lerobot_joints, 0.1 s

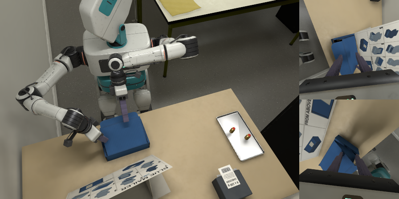R joints 97 35 -76 85 -70 103 -72, 468 -138 118, -14 23 -96, -80 -60 -3, 51. L joints 131 11 -95 107 -78 85 8, 414 -15 176, 47 2 -88, 88 5 47, 54. Torso joints 204. Base. Camera 913 -9 1057, -54 12 -84, 19 98 2
{"right_j1.pos": 97.4, "right_j2.pos": 35.4, "right_j3.pos": -75.7, "right_j4.pos": 85.0, "right_j5.pos": -70.2, "right_j6.pos": 103.1, "right_j7.pos": -72.0, "right_grip.pos": 40, "left_j1.pos": 130.9, "left_j2.pos": 11.0, "left_j3.pos": -94.8, "left_j4.pos": 106.6, "left_j5.pos": -78.5, "left_j6.pos": 85.2, "left_j7.pos": 7.5, "left_grip.pos": 42, "t1.pos": 204.5, "forward.pos": 0.0, "left.pos": 0.0, "turn_left.pos": 0.0}

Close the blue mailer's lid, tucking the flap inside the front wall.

{"right_j1.pos": 97.5, "right_j2.pos": 35.3, "right_j3.pos": -75.8, "right_j4.pos": 84.9, "right_j5.pos": -70.3, "right_j6.pos": 103.2, "right_j7.pos": -71.9, "right_grip.pos": 40, "left_j1.pos": 132.7, "left_j2.pos": 3.4, "left_j3.pos": -95.5, "left_j4.pos": 103.0, "left_j5.pos": -78.4, "left_j6.pos": 86.5, "left_j7.pos": 15.1, "left_grip.pos": 44, "t1.pos": 203.3, "forward.pos": 0.0, "left.pos": 0.1, "turn_left.pos": 0.0}
